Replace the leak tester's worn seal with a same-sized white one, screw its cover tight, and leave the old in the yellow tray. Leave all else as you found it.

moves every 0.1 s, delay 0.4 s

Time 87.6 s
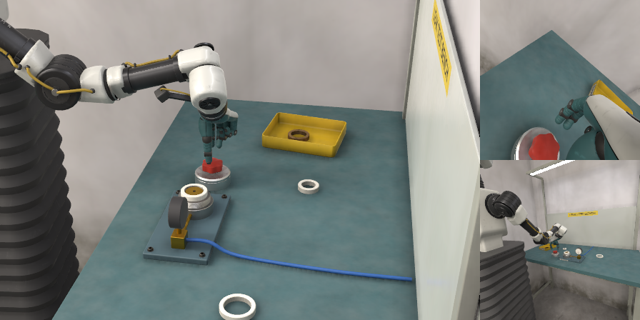C529 R485689602500600500515500599054t516514624i523583625m506583625r490540565l479539559e407641592

hold
Rt500498500
hold
Rt500501500
Rt500511500i500488500m500488500
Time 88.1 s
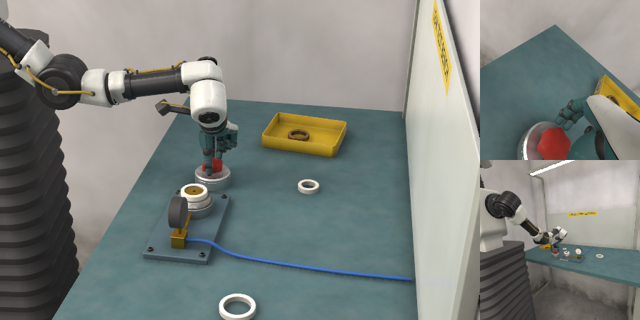C529 R485696602499600500515500599059t515510625i523584625m506584626r490540566l478539559e407641592

Rt500512500
Rt500511500i500488500m500488500
Rt500499500i500499500m500499500
Rt501514497i499493498m500493497r500500499l500500499
Rt502530492i499487497m500486495r500500497l501500497
Rt504540487i498481495m499481493
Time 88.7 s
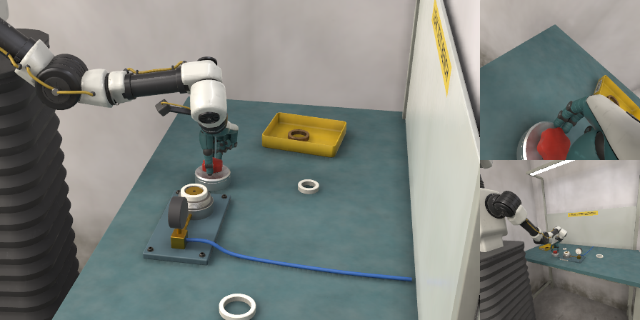C529 R485695602500600500515500599045t515516625i524576626m506576626r490540566l478539560e407641592

Rr500500497
R499494501t503540487i498479495m499479493r500500497l501500498
R499487501l501500498
R498476499r500500497l500500498
R497465495t503538487i497480495m500480493r500500497l500500498
R495460486t503536489i497482496m500482494l500500498
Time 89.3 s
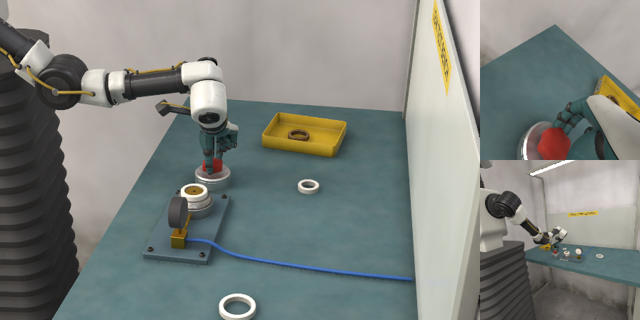C529 R485696602500600500515500599041t515518624i524574625m506574625r490540563l479539557e407641592

R493462475t503533490i498483496m500483494r500501498l500501498
R490471464t503532491i498484496m500484495r500501498
R489478458500500500500t502530492l500501499
R488485456i498485496m500485495r499501499l500501499
R488489455t502529492
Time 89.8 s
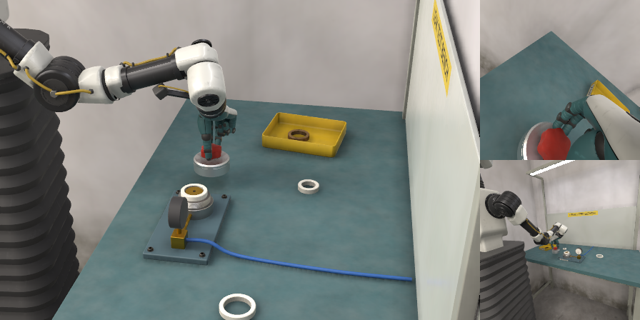C529 R484683599500600500515500599041t515517625i524573625m506574625r490540559l479539553e407642590

R489495458r500501499l500501499
R491501464t502530492r500502499
R493506476t503533490i498484496m500483494
R496510490t503535490i498483496
R498509499m499482494
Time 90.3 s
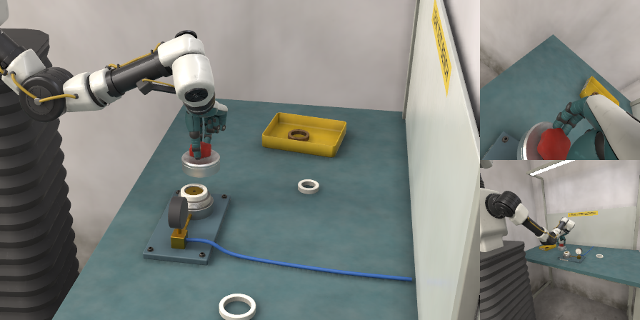C529 R478673575500600500516500599041t515517624i524573625m506574626r490541557l478541552e403640571

hold
hold
hold
hold
R499498501
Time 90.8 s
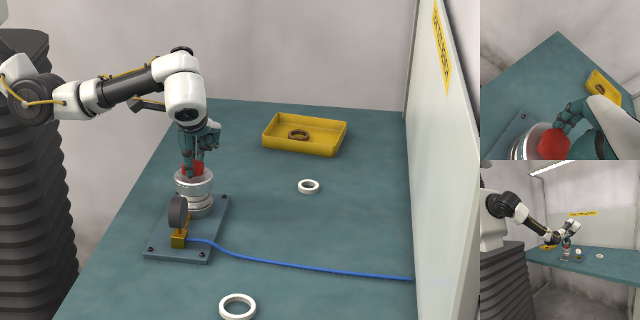C529 R476678567500600500516500599041t515517624i524573625m507574626r490543556l478542551e402640567

R499499500
R500500500t503533490m500483494
R500501501
R499502502
R498503501
R499503501
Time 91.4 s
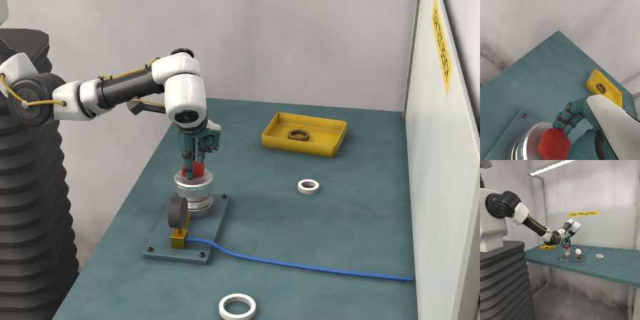C529 R476678567500600500516500599041t515517624i524573625m506574626r490543556l478542551e402640567

R499502501
R499502501
R498503501
R499503501
R499502502
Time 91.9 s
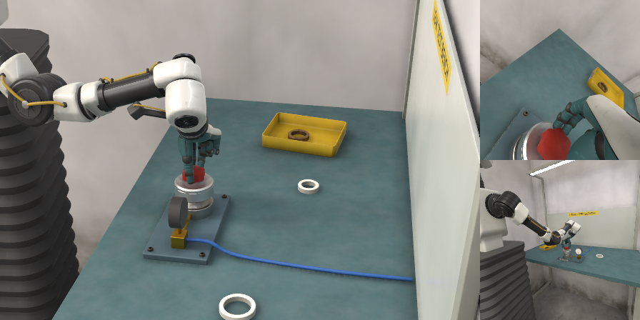C529 R477681567500600500516500599041t515517624i524573625m506574626r490543556l478542551e402640567

R499502500
R499497501
R499497500
hold
hold
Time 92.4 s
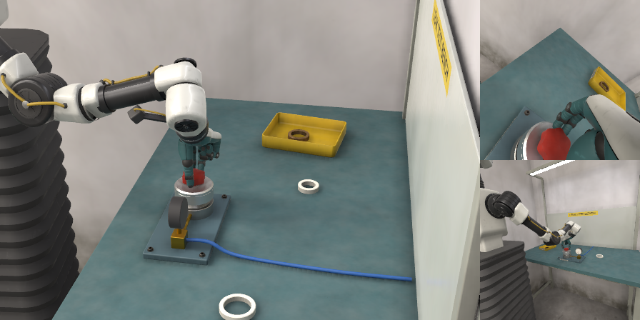C529 R476683567500600500515500599041t515517624i524574625m506574626r490543556l478542551e402641568

hold
hold
R499498500499522500500
R499498500499544500500
R498498500500555499500
R498498500500556499500
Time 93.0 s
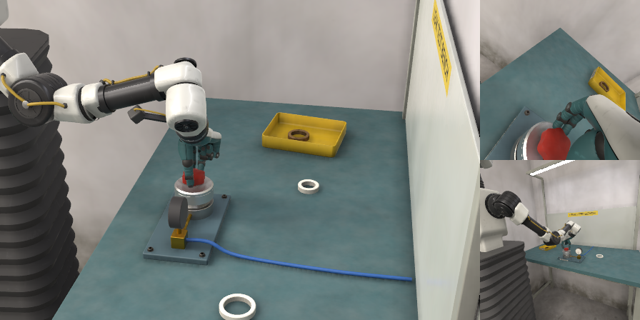C529 R476683567500600500515500599041t515518624i524574625m506574626r490543556l478542551e402641568

R499498501500556499500
R499498501500555500500
R499498501500556500500
R499498501499556500500
R499498502499555500500
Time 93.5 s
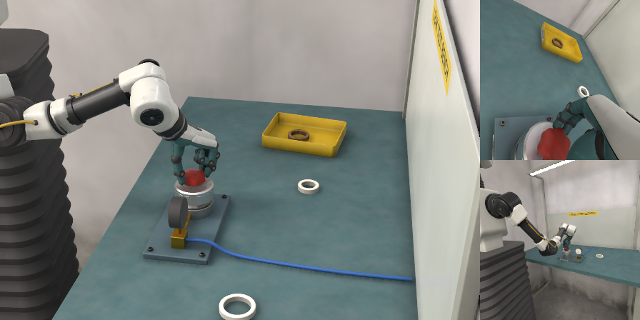C529 R476683567500600500581500559041t515518624i524574625m506574626r490543556l478542551e386653567

R499498502499555500500
R499498502499555500500
R499498502499556501500
R499498502499556501500
R500499502500556500500
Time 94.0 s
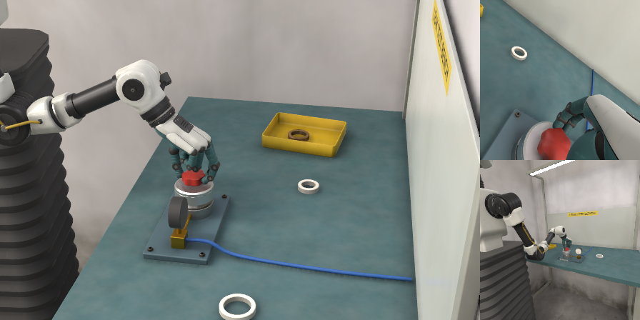C529 R476683567500600501594500465041t515518624i524574625m506574626r490543556l478542551e380661589

R500498502500555500500
R500498502500555501500
R500498502500555501500
R500498502500552501500
R499498502500534501500
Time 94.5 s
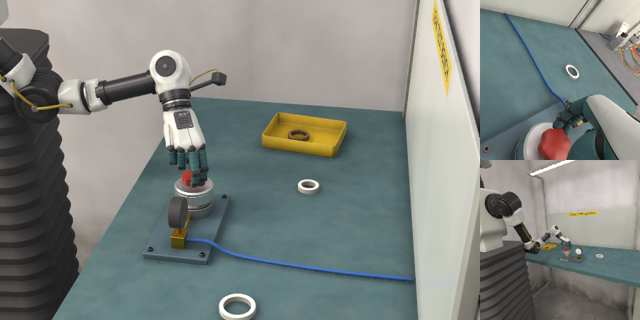C529 R477683567501600500522500403041t514518624i524574625m506574626r490543556l478542551e391654604

hold
R499497502501503500500
hold
hold
R499498502500498500500t503526494i498486497m500486496
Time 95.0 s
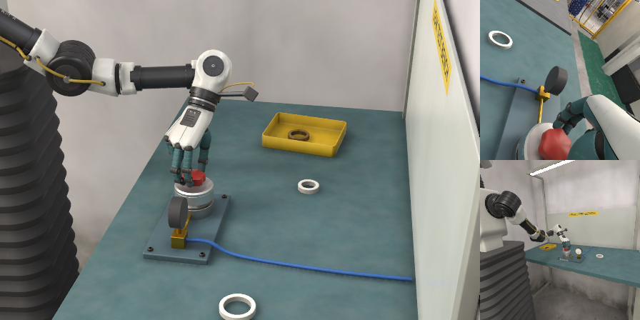C529 R477683567500600499447499415041t513518624i524574625m506575626r490543556l478542551e410637601

R499499502500496500500t501509499i499495499m500495499
R499498502500494500500t500499500i500501500m500501500
R500499502501489500500t499497500i500503500m500503500
R500499502501473500500t499495500i500505500m500505500
R499499502500457500500t500493500i500508500m500508500r500498503l500499504
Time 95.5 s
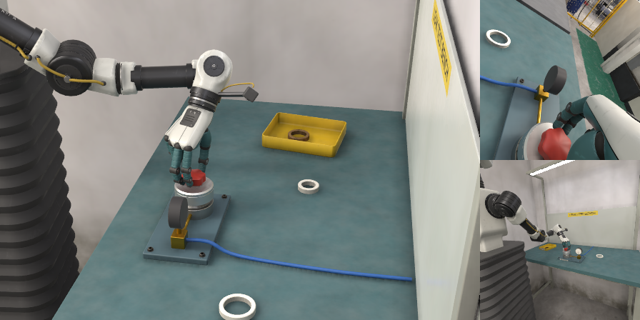C529 R477683567500600499448499415041t514518624i524574625m506574626r490543556l478542551e411637601

R497499501499449500500t501496500i500506500m500507499r500498506l500499503
R497498500499446500500t501499500i500502500m500503499r500499505l501498506
R498498500500447500500m500499500r500500503l500499503
R499499500500447500500r500500502l500500503
R499499500500447499500r500500502l500500502
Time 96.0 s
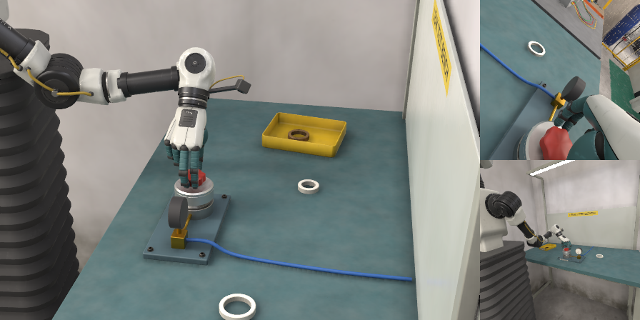C529 R477683567500600500491500400056t514511624i524582626m506582626r490542558l478541553e403645603

R499499501500447499500r500500502
R499498501500447500500r500500502
R499498501500447500500r500500502l501500501
R499499501500446500500
R499499501501446500500r500499501
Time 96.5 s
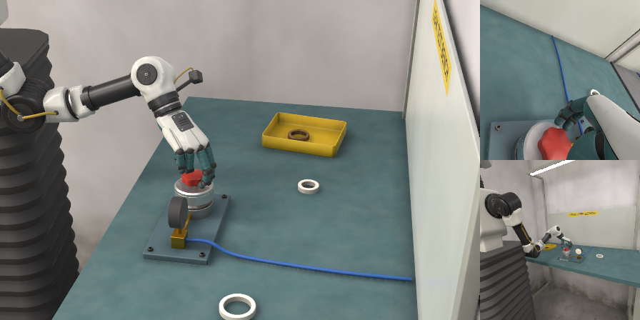C529 R476683567500600500576500435056t515511624i524582626m506583626r490541563l478540558e385658600

R499498500501447500500r500499501
R499498500501447500500
R499499501501446501500
R500498501501447501500
R500497500501447501500
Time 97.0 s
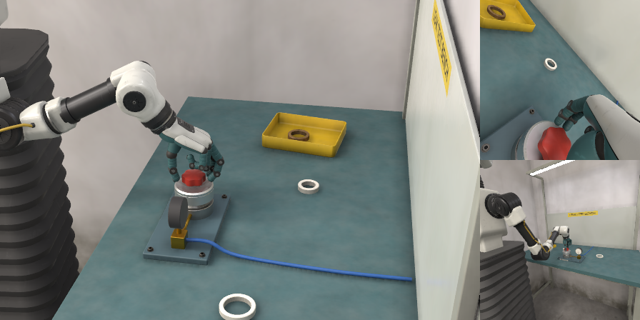C529 R476683567500600499597500524056t515511624i524582626m506583626r490541566l479540559e380660579

R500497500501447501500
R499497501501451501500
R499498502500456500500
R498498501500466500500
R498497502500482500500
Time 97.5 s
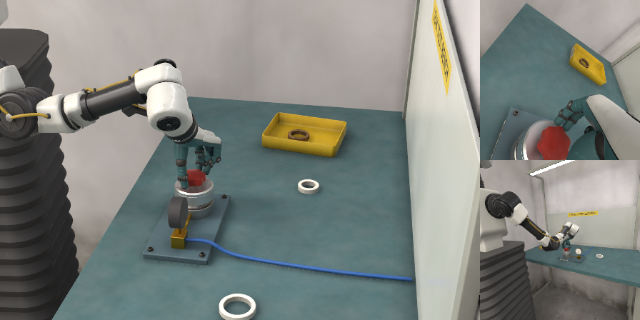C529 R477683566500600499537501593056t515511624i524582626m506583626r490540566l479540559e393647566

hold
hold
hold
hold
Rt500505500i500495500m500495500
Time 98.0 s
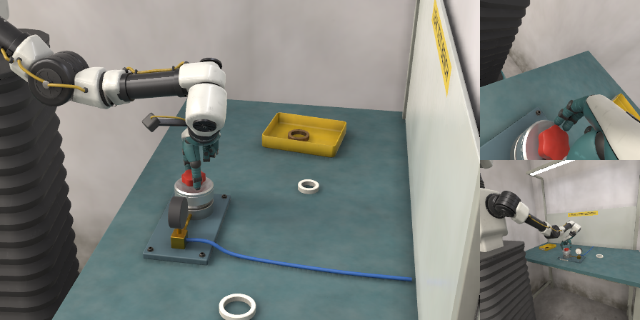C529 R477683567500600500481500598056t515511624i524582626m506583626r490540566l479540559e412631571

Rt500512500i500488500m500488500
Rt500512500
Rt501507499i500497499m500497499r500500499
Rt502521495i499491497m500493496r500500497l500500498
Rt503535489i498484496m500486494
R499498501500502500500t504537488i498482496m500483494r500500497l501500497
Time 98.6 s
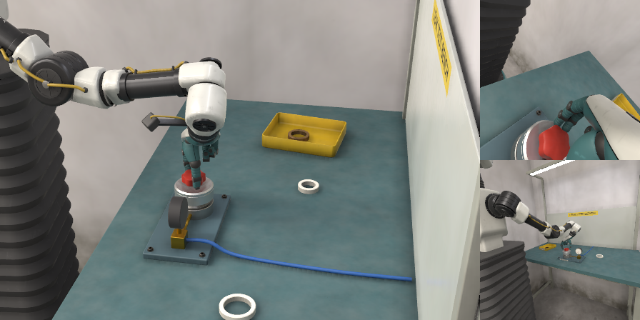C529 R477683567500600500481500598047t515516624i524578626m506578626r490540566l479540559e412631572

R498497501500514500500t504538487i498478495m500480494r500500497
R498497501500529500500l501501498
R498498501500540500500i497478495r500500497l500500498
R498498501500547500500t506538486l500500498
R498498501500553500500r500500497l500500498
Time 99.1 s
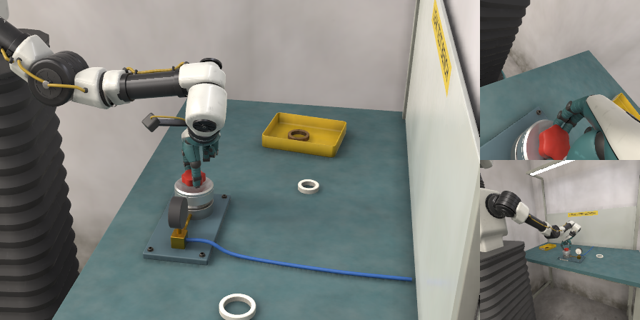C529 R477683566500600500482500598041t514520624i524576625m506576625r490540563l479540557e412631571

R498498502500554500500
R499498502500555499500t506536487i497479495r500501498l500501498
R499498503500555499500
R499498503500555499500t506535488i497480495m499482494
R500498503500555500500i498481496r499501499l500501499
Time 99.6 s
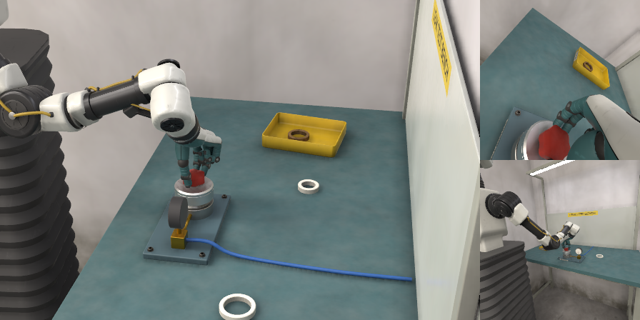C529 R477683566499600499550501587040t514520624i524576625m506575625r490540559l479540554e393648566

R500498503499555500500t506535489
R500498503499556500500t505534489m500483495r500501499
R500498503499555500500m500484495r500502499
R501498502499554500500
R501498502499555500500
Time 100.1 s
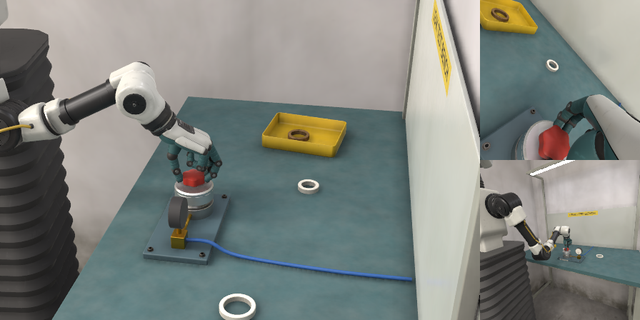C529 R476683566500600501600500508041t515519624i524576625m506575625r490541557l478541552e379660580

R501498502499555500500t505533490i498482496
R502498502499555500500
R502498502500556501500t505532490i497483496m500485495
R502498501500555501500
R502498501500555500500
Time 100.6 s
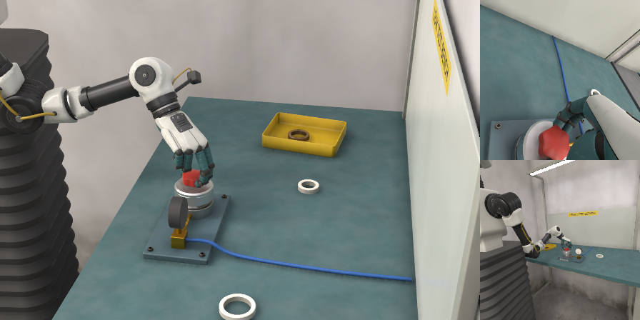C529 R476683567500600501562500422041t515519624i524575625m506574625r490543556l478542551e385658601

R501498501499548500500t506533490i498482496m500484495
R500497500499529501500t507534489
R500497500500511501500
hold
hold
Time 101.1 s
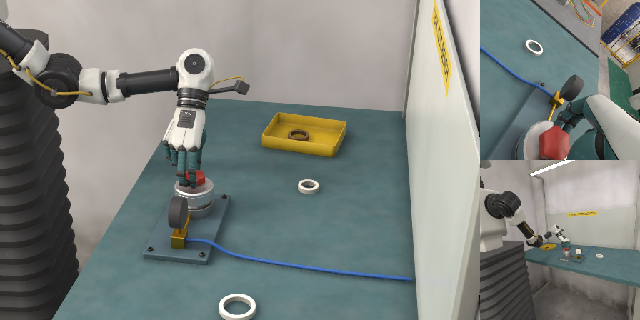C529 R476684567501600500470500405041t513519624i523575625m505575625r490543556l478542551e405643603

R499498501
hold
hold
hold
R499498501
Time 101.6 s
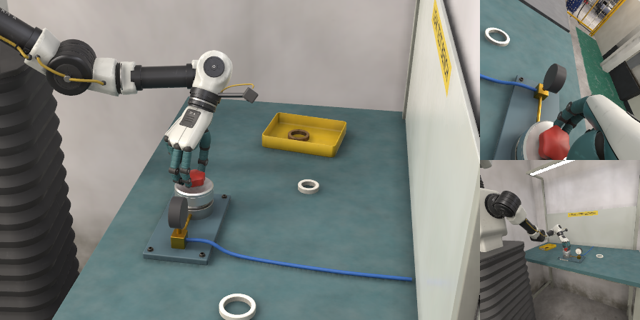C529 R476684567500600500446500416041t515519624i523575625m505574625r490543556l478542551e411637601

hold
hold
Rt504535489
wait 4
Rt503533490i499482496m500485495
R500498501500498500500t501517497i499491499m500493498
R501498500500497500500t500499500i499500500m500501500
R501498500500494500500t500498500i499502500m500502500
R500498500500489500500t501496500i500504500m500504500
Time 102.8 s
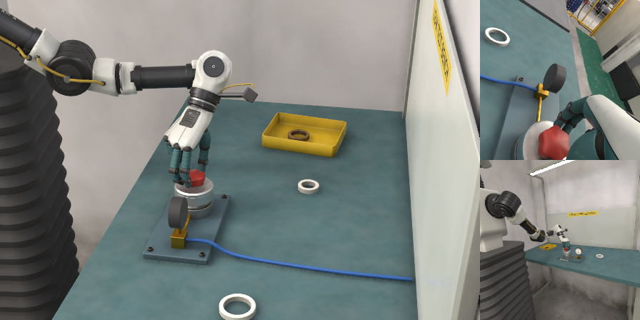C529 R476684567500600500446500416041t516519624i523575625m505574625r490543556l478542551e411637601

R500499501500473499500t501492500i501509500m501508500r500499502l500499502
R499498502500457499500i501507500m501508500r500499504l501498503
R497499502499448500500t500497500i501502500m501504500r500497505l501498505
R497498501499447500500i500498500m501500500r500499506l500499503
R498499501499446500500t499502500m500498500r500500504
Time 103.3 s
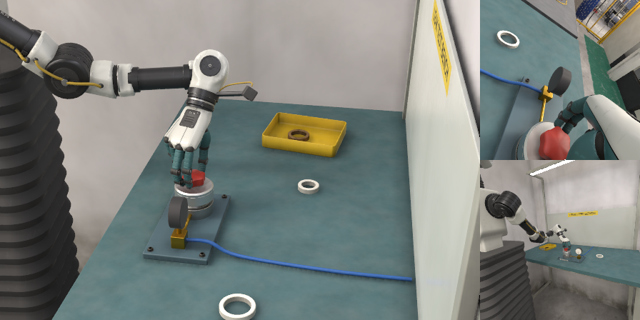C529 R477683567500600500458500409048t515515624i523579626m505578625r490543556l478542551e409639602

R499498500500446500500r500501503l500500502
R499499500500447500500m500499500r500500502
R500498501500448499500r500500502
R499499501500447499500l500500502
R499498501500446500500r500499501
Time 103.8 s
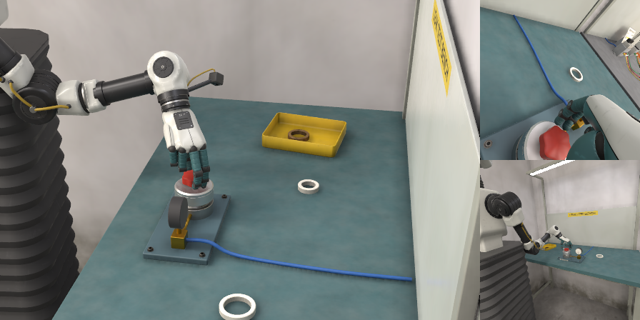C529 R476683567500600500547500412056t515511624i524582626m506582625r490541563l478540556e390655603

R499499501500446500500
R500498501501447500500
R499499501501447501500
R499498500501447501500
R499498500501447501500
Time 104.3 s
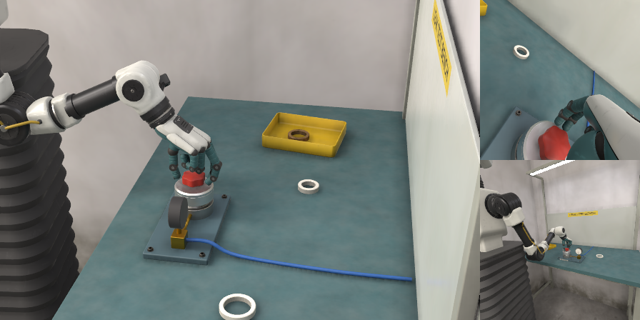C529 R476683567500600499599500486055t515511624i524582626m506582625r490540566l478540559e379661589

R500498500501447501500
R500498501501447501500
R500497501501448501500
R499497502501452501500
R499497501501457500500
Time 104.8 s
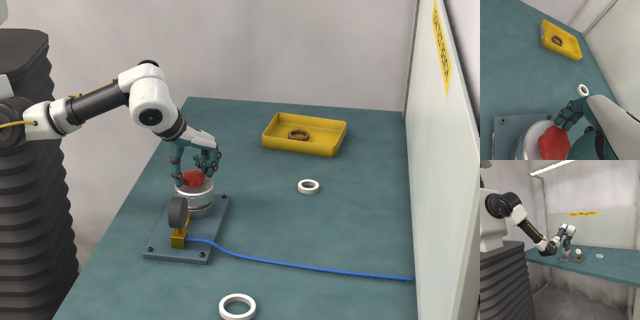C529 R476684566500600498569501573055t515511624i524582626m506582625r490540566l478540559e385653568

R498497501500466500500
R498497501500481500500
hold
R498498501
hold
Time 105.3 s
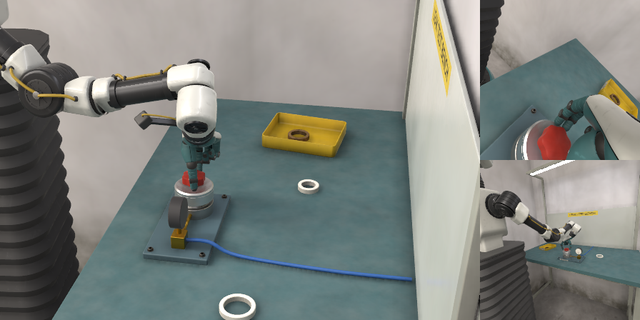C529 R477684566500600500492500600055t515511624i524582626m506582625r490540566l478540559e407636570

Rt500509500i500491500m500490500
Rt500512500i500488500m500488500
Rt500504500i500495500m500496500
Rt501510498i499496499m500496498r500500499l501500499
Rt502526493i499490497m499490495r500500497l501500498
